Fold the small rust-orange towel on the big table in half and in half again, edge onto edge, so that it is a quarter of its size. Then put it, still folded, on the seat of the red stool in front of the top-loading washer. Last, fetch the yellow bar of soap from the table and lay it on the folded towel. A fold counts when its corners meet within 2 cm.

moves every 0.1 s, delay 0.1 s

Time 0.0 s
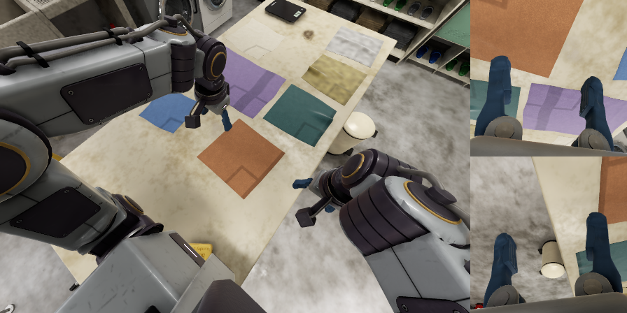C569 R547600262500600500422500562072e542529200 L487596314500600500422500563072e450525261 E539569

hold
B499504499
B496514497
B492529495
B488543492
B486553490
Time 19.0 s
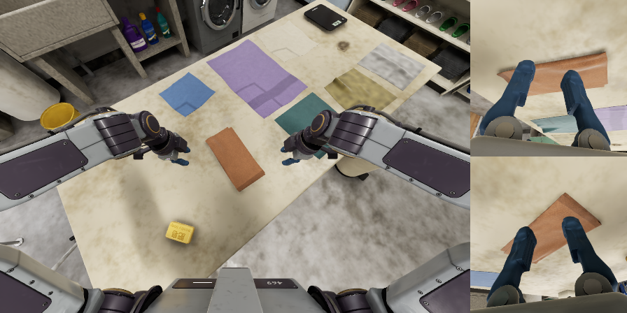C569 R541622296476597500500500400028e582542248 L461622295525597501500499600028e423541242 E500569

B499441579
B499443576
B499446572
B499449568
B499453563
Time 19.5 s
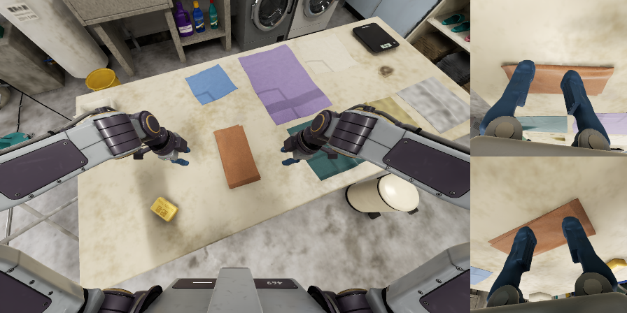C569 R541622296476597501500501400028e580542245 L461622296525597501500499600028e421541245 E500569

B499458557
B499462551
B499466545
B499471539
B499476533
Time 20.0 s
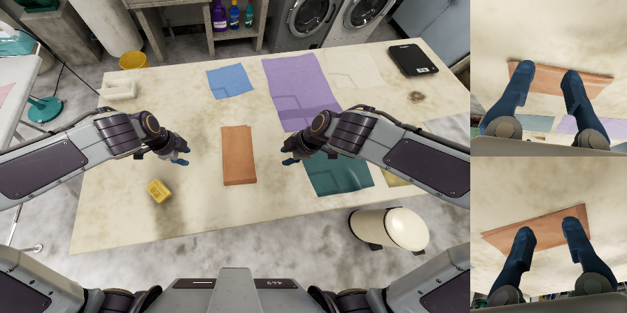C569 R541622296476597501500501400028e580542245 L461622296525597501500499600028e421541245 E500569

B499481526
B499486519
B499492511
hold
hold
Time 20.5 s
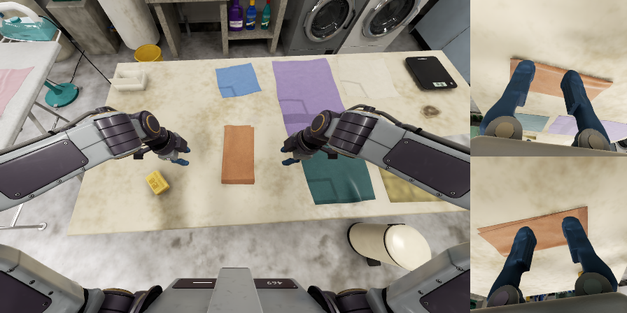C569 R541622296476597501500501400028e580542245 L461622296525597501500499600028e421541245 E500569

hold
hold
R499501501500500500503 L502501501500500500503
R490505507 L512505507
R480509515 L526509515
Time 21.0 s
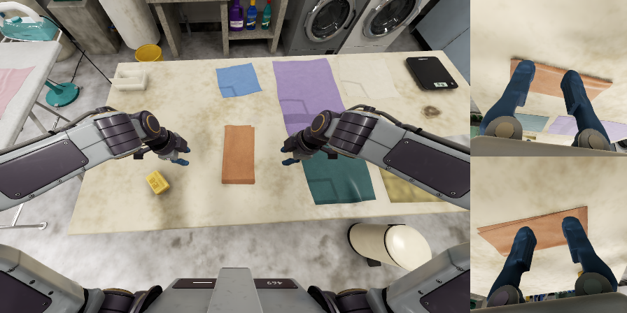C569 R541622296476597501500501400030e580543246 L461622296524597501500499600028e422541246 E500569

R469514523 L541514524
R461518529 L550518530
R457522531500501500500 L556523532500501500500
R455526531 L557527532
R459532526 L552533527
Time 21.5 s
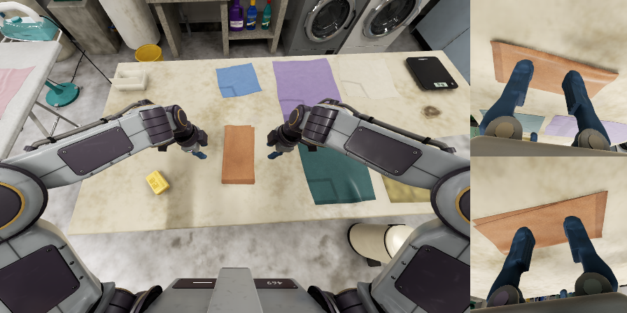C569 R527628306476597500500500400031e566550258 L478628306524597500501500600031e438549258 E500569

R465537520 L544537520
R473539513 L532539513
R482536507 L522536507
R490525503 L512525503
hold
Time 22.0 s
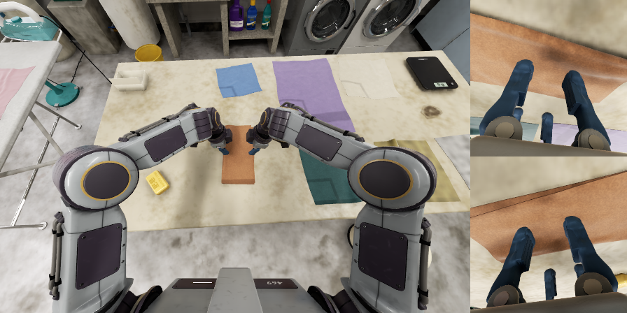C569 R515643313476597500499500400031e556561265 L493643313524597499501500600031e450562265 E500569

hold
R499501501500500500500 L500501501500500500500
hold
hold
R500500500
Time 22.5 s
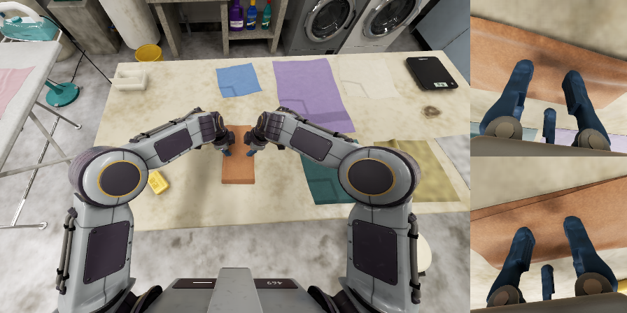C569 R514645313476597500499500400031e555562265 L494645313524597500501500600031e451562266 E500569

R500501500 L500501500
R500503500 L500503500
R500504500 L500505500
R500505500 L499506500
R500505500 L499506500
R500505500 L499505500
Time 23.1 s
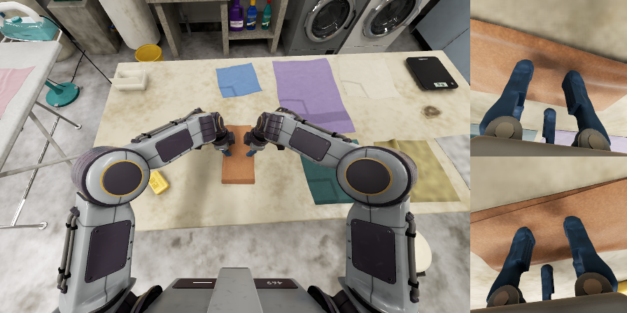C569 R514646313476597500499500400031e555562266 L494647313524597500501500600031e451563266 E500569

R500505500500500501500 L500505500
R500506500 L500505500
R500506500 L500506500
R500506500 L500506500
R500505500 L500506500
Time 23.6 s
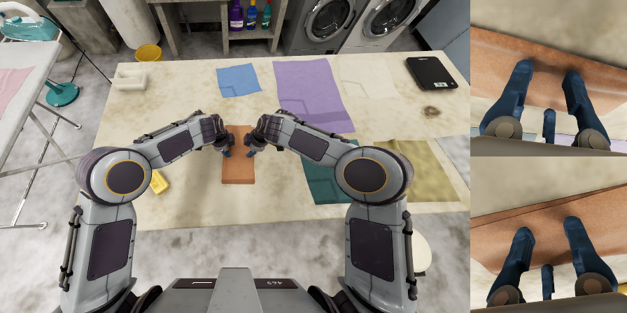C569 R514648313475597500499500400031e556564266 L494649313524597500501500600031e451565267 E500569

R500505500 L500506500
R500506500 L500506500
R500506500 L500506500
R500507500 L500505500
R500499500 L500500500
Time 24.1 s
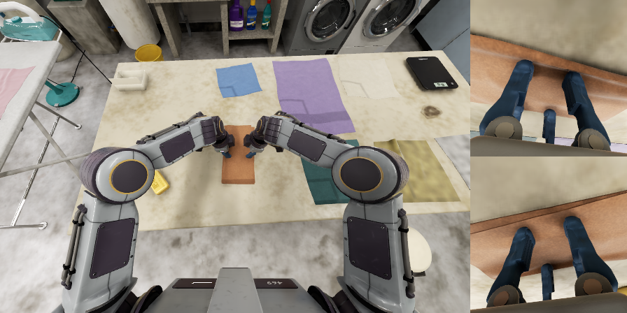C569 R514651313475597500499500400031e555565267 L494651313524597500501500600031e451566267 E500569

hold
hold
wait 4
R500502500 L500502499
R500504500 L500503499
R499505500 L500504499
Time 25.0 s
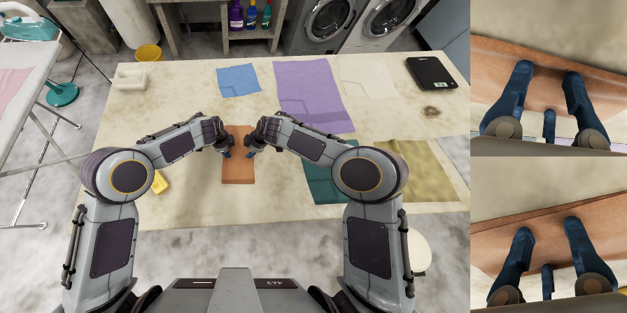C569 R514650313475597500499500400031e555565267 L494651313524597500501500600031e451566267 E500569

R499505499500500500490 L500504500500500500490
R499505499500500500490 L500503499500500500490
R500504499500500500490 L500503499500500500490
R500503499 L500503499500500500490
R500503498500500500490 L500503499500500500490
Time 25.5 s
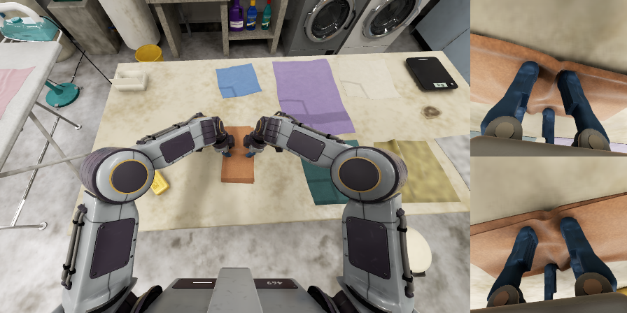C569 R514651313475597500499500400021e555565267 L494651313524597500501500600020e451566267 E500569

R500503498500500500490 L500503499500500500490
R500503499500500500492 L500503499500500500493
R500502499500500500494 L500503499500500500495
R500502499
R500503499 L500503499
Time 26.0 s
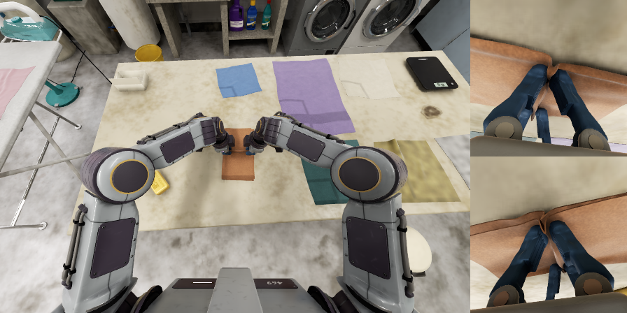C569 R514651313475597500499500400003e555565267 L494651313524597500501500600003e451566267 E500569

hold
hold
hold
L500504499
hold
hold
R500503500
L500503499
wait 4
L500504499
hold
L500503499
hold
hold
L500504499
hold
hold
L500503499
R500504499
R500503499 L500504499
hold
hold
hold
L500503499
hold
hold
L500504499
hold
hold
L500503499
hold
L500504499
hold
hold
R500504499 L500503499
hold
R500503499
L500504499
hold
hold
hold
R500493501 L500493501
R500481503 L500482503
R500466506 L500467506
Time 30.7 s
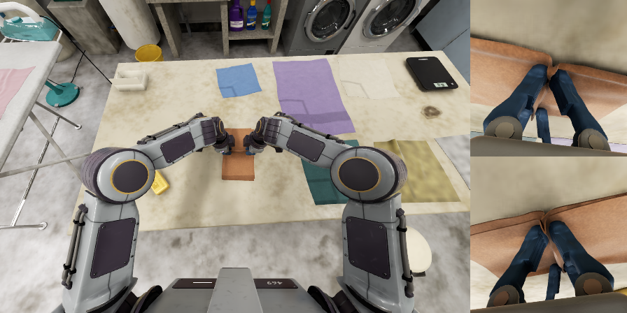C569 R514650313475597500499500400003e555564267 L494650313524597500501500600003e451565267 E500569

R500456510501500499500 L500456510501500500500
R500451515503501499500 L500450514503500500500
R500450518506500499500 L501449518506500500500
R500452521508500500500 L501452520508500500500
R501456521509500500500 L501456522509500500500
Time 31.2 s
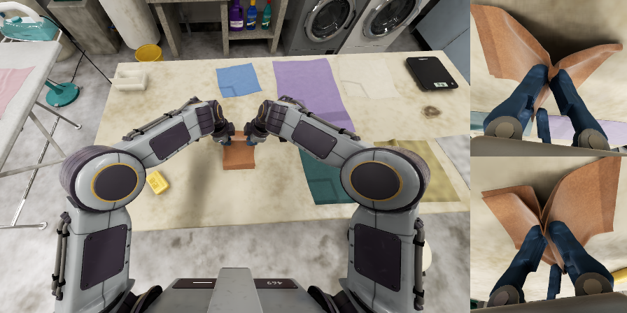C569 R514630319476597506499506400003e553555262 L494630319524597505501494600003e452557263 E500569

R500462520509500500500 L500462520509500500500
R500470515508500500500 L500470515509500500500
R500485502510500500500 L500486502510500500500
R500501487513500500500 L500502487513500500500
R500515472517500500500e528480485 L500515472517500500500e476477485
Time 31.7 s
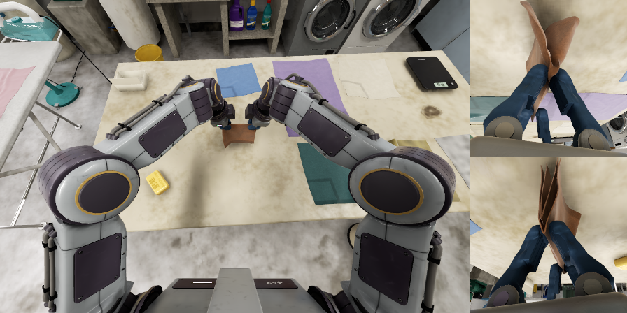C569 R514619324476596517499517402003e554550258 L494619324524596517501482598003e452551259 E500569

R500523464520500500500e528483485 L500522464520500500500
R499527461521500500500e523488488 L500527461521500500500
R499529462520500500500 L499530462520500500500
R500532462519500500500 L500532462519500500500
R500533463519500500500 L499533463519500500500
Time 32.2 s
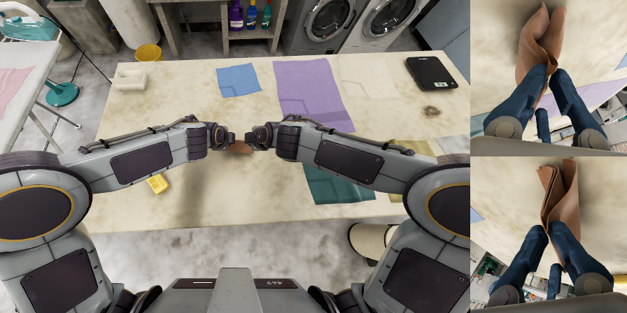C569 R514629310477587543498544410003e562545254 L494629310524587542500456590003e445544254 E500569

R500533464518500500500 L499533464518500500500
R500533465517500500500 L499533465516500500500
R500530468515500500500 L499530469514500500500
R500527472513500500500 L500526472513501500500
R500521477510499500500 L500521478511501500500
